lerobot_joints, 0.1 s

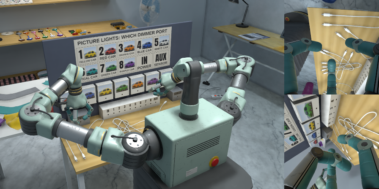R joints 117 60 -107 132 -128 55 84, 510 -166 230, 64 44 -63, -76 37 -53, 33, tips 0 28 103, 19 11 147, -19 11 147. L joints 107 50 -89 104 -120 125 42, 469 266 198, 0 0 -100, 87 50 0, 46, tips 0 38 141, 25 -14 133, -23 -13 133. Torso joints 280. Base. Camera -626 583 924, 76 -45 -47, -51 -86 0
{"right_j1.pos": 116.9, "right_j2.pos": 60.1, "right_j3.pos": -107.0, "right_j4.pos": 132.0, "right_j5.pos": -128.4, "right_j6.pos": 55.3, "right_j7.pos": 84.2, "right_grip.pos": 23, "right_thumb_x.pos": 0.0, "right_thumb_y.pos": 28.3, "right_thumb_z.pos": 102.5, "right_index_x.pos": 19.2, "right_index_y.pos": 11.2, "right_index_z.pos": 146.8, "right_middle_x.pos": -19.5, "right_middle_y.pos": 11.1, "right_middle_z.pos": 147.0, "left_j1.pos": 106.6, "left_j2.pos": 49.9, "left_j3.pos": -88.9, "left_j4.pos": 104.5, "left_j5.pos": -119.9, "left_j6.pos": 124.8, "left_j7.pos": 42.2, "left_grip.pos": 33, "left_thumb_x.pos": 0.0, "left_thumb_y.pos": 38.4, "left_thumb_z.pos": 141.2, "left_index_x.pos": 25.3, "left_index_y.pos": -14.4, "left_index_z.pos": 133.1, "left_middle_x.pos": -22.7, "left_middle_y.pos": -13.0, "left_middle_z.pos": 132.8, "t1.pos": 279.6, "forward.pos": 0.0, "left.pos": 0.0, "turn_left.pos": 0.0}

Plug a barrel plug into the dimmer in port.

{"right_j1.pos": 116.9, "right_j2.pos": 60.1, "right_j3.pos": -107.0, "right_j4.pos": 132.0, "right_j5.pos": -128.5, "right_j6.pos": 55.3, "right_j7.pos": 84.2, "right_grip.pos": 23, "right_thumb_x.pos": 0.0, "right_thumb_y.pos": 28.2, "right_thumb_z.pos": 102.3, "right_index_x.pos": 19.5, "right_index_y.pos": 11.4, "right_index_z.pos": 147.0, "right_middle_x.pos": -19.1, "right_middle_y.pos": 11.1, "right_middle_z.pos": 147.0, "left_j1.pos": 103.1, "left_j2.pos": 52.6, "left_j3.pos": -87.6, "left_j4.pos": 106.9, "left_j5.pos": -121.8, "left_j6.pos": 123.7, "left_j7.pos": 52.7, "left_grip.pos": 24, "left_thumb_x.pos": 0.0, "left_thumb_y.pos": 27.4, "left_thumb_z.pos": 133.2, "left_index_x.pos": 20.3, "left_index_y.pos": -11.4, "left_index_z.pos": 133.1, "left_middle_x.pos": -18.7, "left_middle_y.pos": -11.0, "left_middle_z.pos": 132.8, "t1.pos": 279.6, "forward.pos": 0.0, "left.pos": 0.0, "turn_left.pos": 0.0}
